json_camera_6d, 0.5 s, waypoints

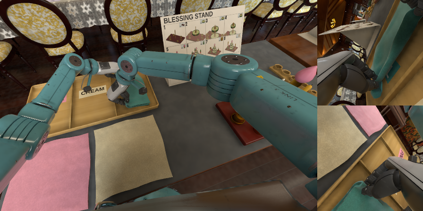R -152 -17 591, 13 37 92, -94 34 0, 0, tips 15 36 125, 21 52 126, 4 50 126. L -207 -153 682, 4 11 99, -92 39 0, 0, tips 16 -37 125, 23 -51 126, 4 -49 126. Base. Head -8 55. Camera 507, 0 -57 -82
{"right": {"position": [-0.152, -0.017, 0.591], "rotation": [0.311, 0.864, -0.396, -0.941, 0.337, -0.003], "gripper": 0.000, "thumb": [0.015, 0.036, 0.125], "index": [0.021, 0.052, 0.126], "middle": [0.004, 0.050, 0.126]}, "left": {"position": [-0.207, -0.153, 0.682], "rotation": [0.388, 0.914, -0.119, -0.921, 0.390, -0.004], "gripper": 0.000, "thumb": [0.016, -0.037, 0.125], "index": [0.023, -0.051, 0.126], "middle": [0.004, -0.049, 0.126]}, "base": [0.000, 0.000, 0.000], "head": [-0.139, 0.961]}

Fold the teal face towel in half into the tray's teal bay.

{"right": {"position": [-0.160, -0.036, 0.559], "rotation": [0.293, 0.870, -0.396, -0.954, 0.295, -0.057], "gripper": 0.000, "thumb": [0.018, 0.064, 0.114], "index": [0.019, 0.033, 0.118], "middle": [0.005, 0.042, 0.121]}, "left": {"position": [-0.215, -0.172, 0.650], "rotation": [0.376, 0.919, -0.115, -0.927, 0.374, -0.040], "gripper": 0.000, "thumb": [0.018, -0.064, 0.114], "index": [0.019, -0.034, 0.118], "middle": [0.005, -0.040, 0.121]}, "base": [0.000, 0.000, 0.000], "head": [-0.138, 0.961]}
